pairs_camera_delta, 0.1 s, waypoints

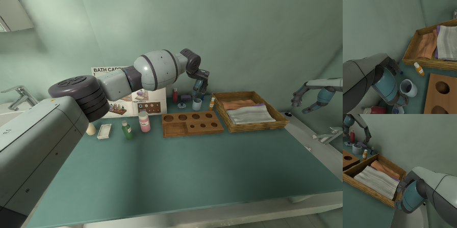R 589 -34 553, -1 72 69, -10 -69 72, 26, tips 22 35 153, 30 81 154, 6 82 155. L 170 -129 765, 0 75 66, -63 51 -58, 80, tips 21 -7 153, 30 -108 155, 6 -108 154. Base. Head -6 41. Camera 528, 0 -75 -66

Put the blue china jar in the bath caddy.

R: position x=+0 y=+0 z=+0 rotation rx=+0.7 ry=-0.3 rz=-0.4 grip=+1 thumb thumb_x=+0 thumb_y=-1 thumb_z=+0 | L: position x=+1 y=+12 z=+12 grip=-1 thumb thumb_x=+0 thumb_y=-1 thumb_z=+0 index index_x=+0 index_y=+0 index_z=+0 middle middle_x=+0 middle_y=+0 middle_z=+0 | base forward=-1 left=+0 turn_left=+0.0 | head pan=-0.4 tilt=-0.2
